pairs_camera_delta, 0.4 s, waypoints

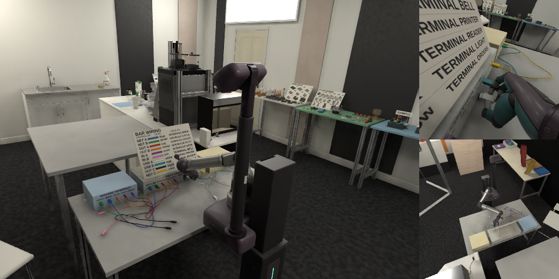R -144 264 1776, -30 71 64, 76 -22 61, 4, tips 18 32 107, 19 59 109, 6 45 63, -10 43 55, -22 42 51. Base. Camera 901, 4 -94 -34

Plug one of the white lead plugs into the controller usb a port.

position x=-7 y=-4 z=+10 rotation rx=+0.2 ry=-0.1 rz=-0.7 grip=-4 thumb thumb_x=+0 thumb_y=+6 thumb_z=-3 index index_x=+1 index_y=-8 index_z=-4 middle middle_x=+0 middle_y=+0 middle_z=+0 ring ring_x=+0 ring_y=+0 ring_z=+0 little little_x=+1 little_y=-1 little_z=+1 | base forward=+0 left=+0 turn_left=+0.0
